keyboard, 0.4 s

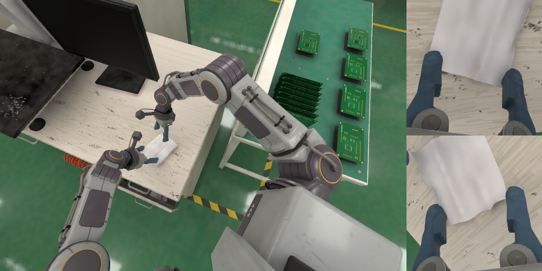R -175 621 254, -26 87 -43, -58 21 78, 64. L -223 630 163, 29 88 37, 79 0 -62, 64. Base. Camera 682, 0 93 36, 100 0 0

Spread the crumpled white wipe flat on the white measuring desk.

R> d4 f6 s15 i6 q11 j6
